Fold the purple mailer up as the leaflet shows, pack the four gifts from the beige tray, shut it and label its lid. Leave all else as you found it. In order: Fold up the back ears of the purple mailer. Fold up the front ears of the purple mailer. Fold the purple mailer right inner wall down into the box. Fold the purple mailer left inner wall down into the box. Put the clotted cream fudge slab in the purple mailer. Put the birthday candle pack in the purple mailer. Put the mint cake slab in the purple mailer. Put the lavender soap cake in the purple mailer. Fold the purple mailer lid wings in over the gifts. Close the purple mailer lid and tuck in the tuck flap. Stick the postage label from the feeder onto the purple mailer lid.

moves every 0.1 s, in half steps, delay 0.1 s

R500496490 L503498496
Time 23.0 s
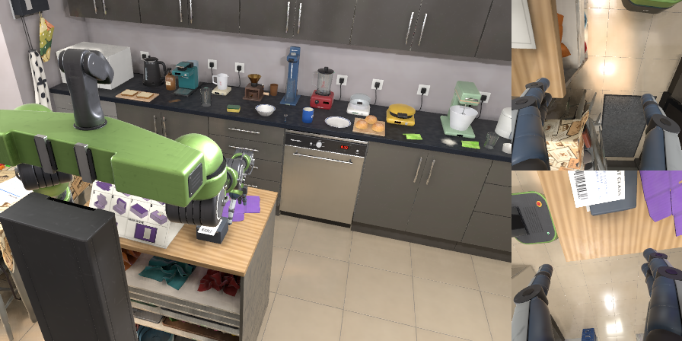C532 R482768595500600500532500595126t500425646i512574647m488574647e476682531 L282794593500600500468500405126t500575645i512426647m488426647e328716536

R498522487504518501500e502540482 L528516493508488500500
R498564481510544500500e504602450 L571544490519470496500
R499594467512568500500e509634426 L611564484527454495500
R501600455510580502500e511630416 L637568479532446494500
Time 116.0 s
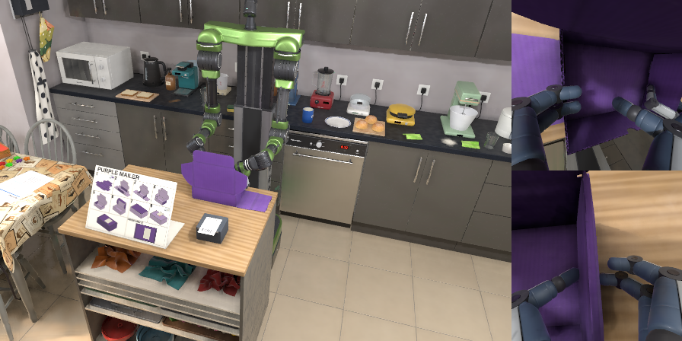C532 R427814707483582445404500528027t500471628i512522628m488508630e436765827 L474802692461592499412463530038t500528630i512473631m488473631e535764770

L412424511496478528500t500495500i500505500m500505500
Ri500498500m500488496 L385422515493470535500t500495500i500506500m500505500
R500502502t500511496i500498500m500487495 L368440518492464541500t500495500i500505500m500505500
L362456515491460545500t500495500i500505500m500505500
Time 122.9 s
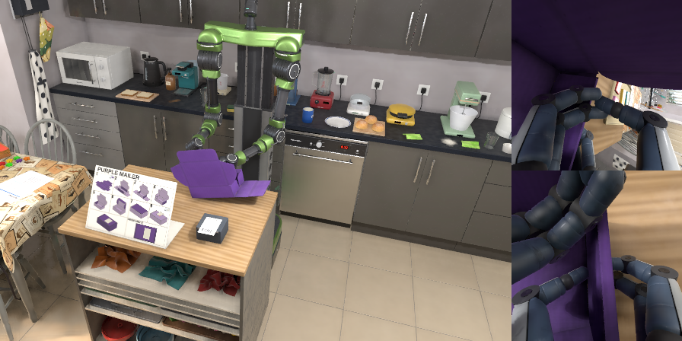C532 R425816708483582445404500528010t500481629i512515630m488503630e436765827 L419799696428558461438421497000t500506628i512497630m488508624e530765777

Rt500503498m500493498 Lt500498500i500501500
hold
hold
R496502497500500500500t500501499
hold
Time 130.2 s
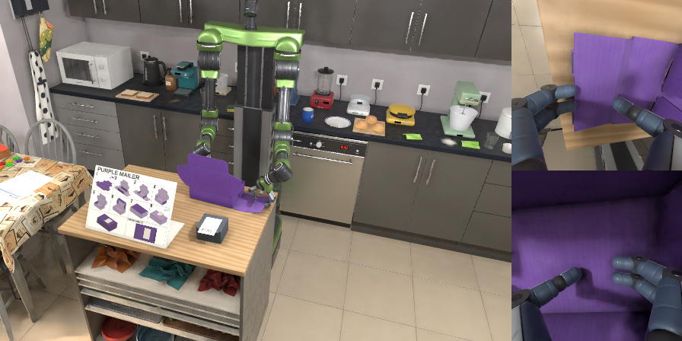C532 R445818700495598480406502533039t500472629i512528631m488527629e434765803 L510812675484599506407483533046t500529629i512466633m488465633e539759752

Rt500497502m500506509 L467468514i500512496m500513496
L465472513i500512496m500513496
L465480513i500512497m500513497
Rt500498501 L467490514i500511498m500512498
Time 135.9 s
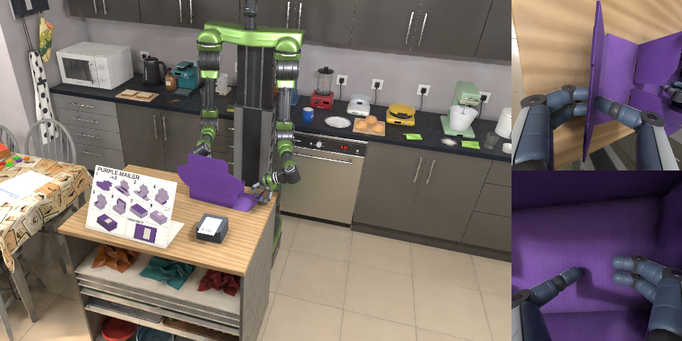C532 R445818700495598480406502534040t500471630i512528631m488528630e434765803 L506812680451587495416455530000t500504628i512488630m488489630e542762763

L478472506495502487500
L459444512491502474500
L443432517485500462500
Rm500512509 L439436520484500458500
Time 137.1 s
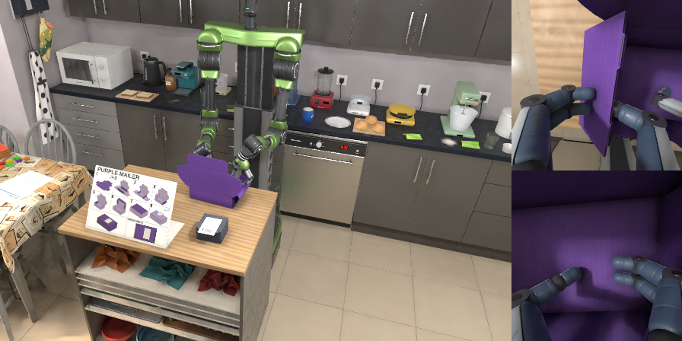C532 R445818700495598480406502534040t500471630i512528631m488529630e434764803 L484795688509596475408517534004t500507631i512488629m488485629e532764769

L470504508495500487500
hold
hold
hold
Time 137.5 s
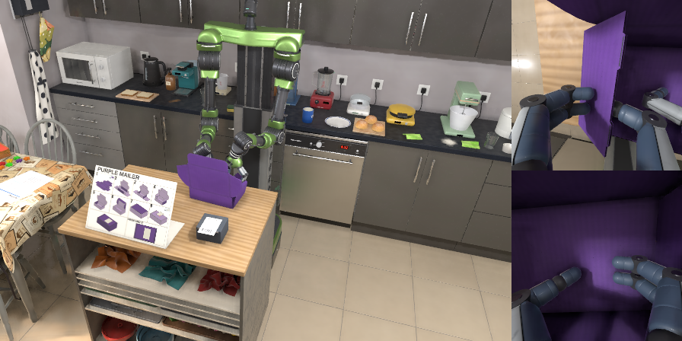C532 R445818700495598480406502533039t500471630i512528631m488528630e434765803 L479795690517594472410526533004t500507631i512488629m488485629e529763769

hold
L498502498500500500500t500488491i500503500m500509499
hold
L498502498
hold
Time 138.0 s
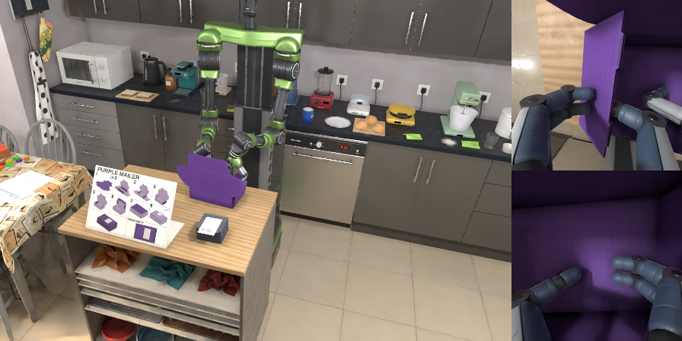C532 R445818700495598480406502533039t500471630i512528631m488528630e434765803 L479794690518594472410527534004t500507631i512488630m488485629e528763769

Rm500513509
Lt500492494i500503500m500506499
Lt500498498i500501500m500502500
Lt500501500i500499500m500499500
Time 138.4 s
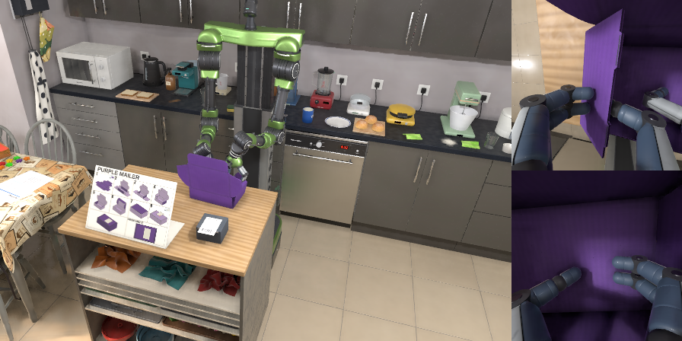C532 R445818700495598480406502534040t500471630i512528631m488528630e434765803 L479794690518594472410527534003t500507631i512488630m488485630e528763769

Lt500502500i500498500m500498500
Lt500503499i500496500m500496500
Lt500505499i500495500m500495500
Lt500517499i500485500m500486500
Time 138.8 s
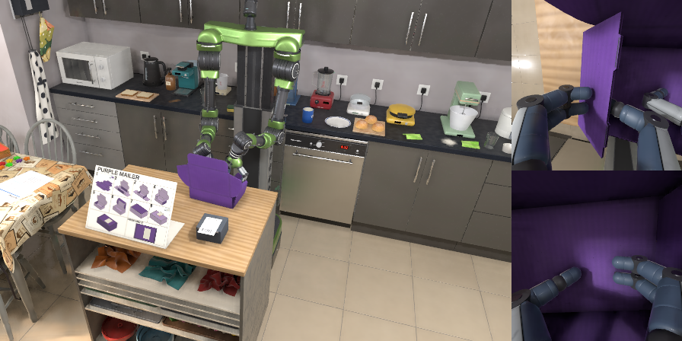C532 R445818700495598480406502534040t500471630i512528631m488528630e434765803 L479795689517594472410527533009t500510631i512485630m488482630e528763769

Lt500522499i500475505m500475509
Lt500519499i500475505m500475510
Li500479505m500480509
Lm500489504
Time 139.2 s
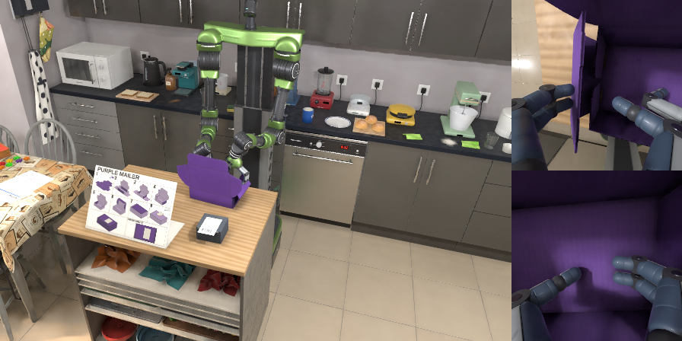C532 R445818700495598480406502534040t500471630i512528631m488528630e434765803 L479795689517594472410527533055t500531630i512460635m488457638e528763769

Li500498502m500503501
Li500508500m500509499
Li500510500m500511499
Rm500514509 Li500510497m500509499
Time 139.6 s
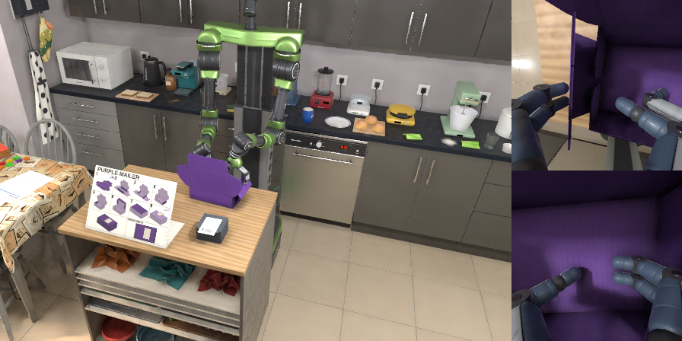C532 R445818700495598480406502534040t500471630i512528631m488528630e434765803 L479795689517594472410527533060t500533629i512457637m488456640e528763769

Li500508495m500507499
Lm500506499
hold
Li500501499
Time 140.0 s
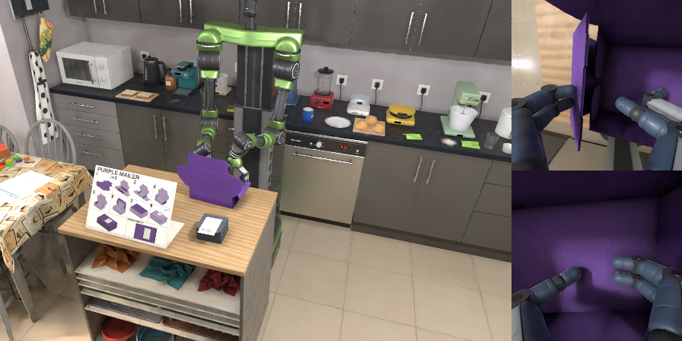C532 R445818700495598480406502534040t500471630i512528631m488528630e434765803 L479795689517594472410527533052t500533629i512467632m488463639e528763769

Li500501499
L502496498503498507500m500502500
L513476495509496526500m500501500
L529456488515494548500
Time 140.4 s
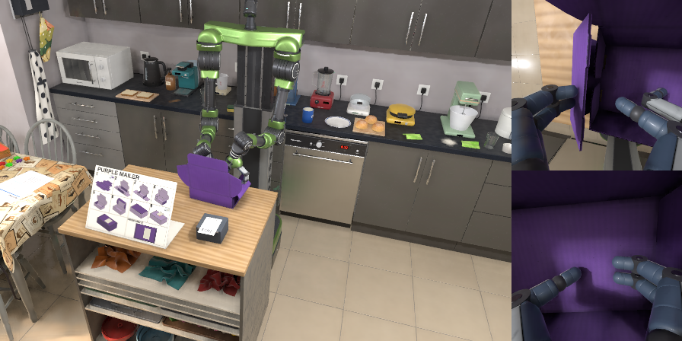C532 R445818700495598480406502534040t500471630i512528631m488528630e434765803 L479794689515595473409524533051t500533629i512468631m488464639e529763769

L542448482520490563500
L551454478521486568500m500499500
L556462475521484569500m500498500
L561470472521484569500
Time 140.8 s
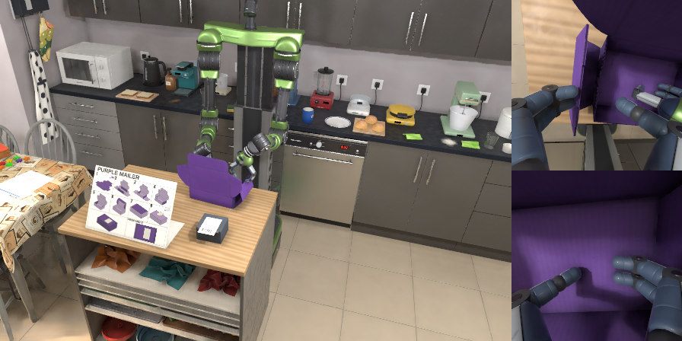C532 R445818700495598480406502534040t500471630i512528631m488528630e434765803 L486787687483597483405488528051t500533629i512468631m488463639e534764769

L570480465521486569500
L579492461521486569500m500500499
L584510458519484569500m500503496
L582536459521480566500m500505493
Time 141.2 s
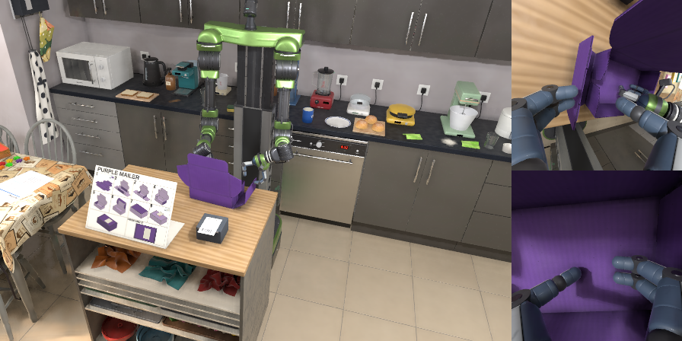C532 R445818700495598480406502534040t500471630i512528631m488528630e434765803 L497783681446584491416448517051t500533629i512468631m488462639e540764768

L569578463523478560500m500505493
L553610470523478549500
L530608482518484532500
L510586492511490517500
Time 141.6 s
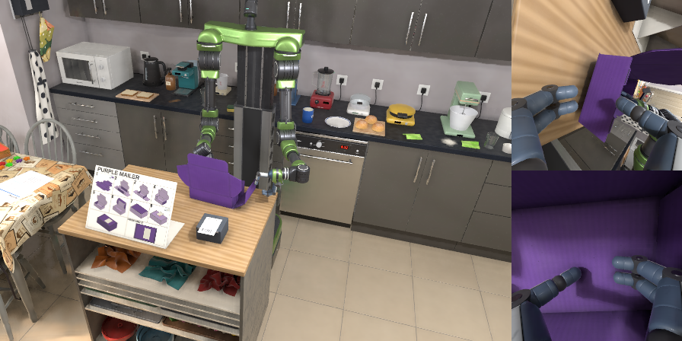C532 R445818700495598480406502534040t500471630i512528631m488529630e434765803 L508796675422562493438422499048t500533629i512468631m488468631e545762763

Rm500513509 L498550498505496505500
hold
L498508502
Rm500512509
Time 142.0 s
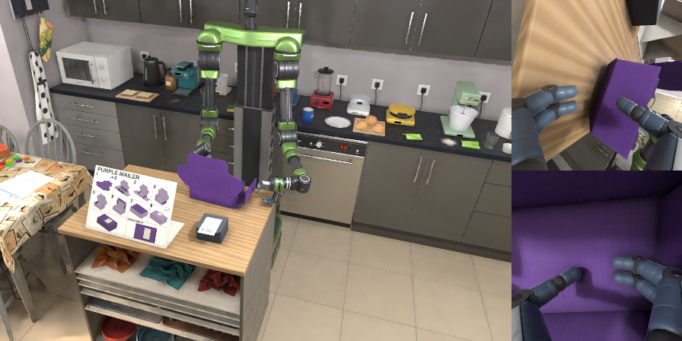C532 R445818700495598480406502534040t500471630i512528631m488529630e434765803 L508804675419558493442419495048t500533629i512468631m488468631e546761760

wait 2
L476496507
L443488519500500502500
L416478530499500504500
L403468537496500507500
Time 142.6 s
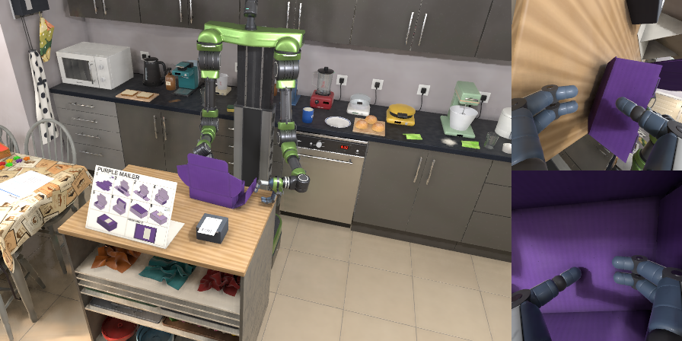C532 R445818700495598480406502534040t500471630i512528631m488529630e434765803 L505804676419559493442419495048t500533629i512468631m488468631e545762762

L400468541491502506500
L399476543481506504500
L414490540474512497500
Rm500512509 L436500532470516486500
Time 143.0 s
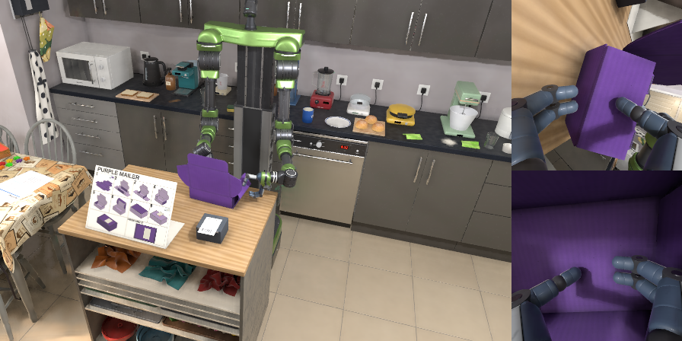C532 R445818700495598480406502534040t500471630i512528631m488528630e434765803 L489799682418556491444417500048t500533629i512468631m488468631e541764771

L459508522470516476500
L474510515469516469500
L483512511470514465500
L488512510471512463500
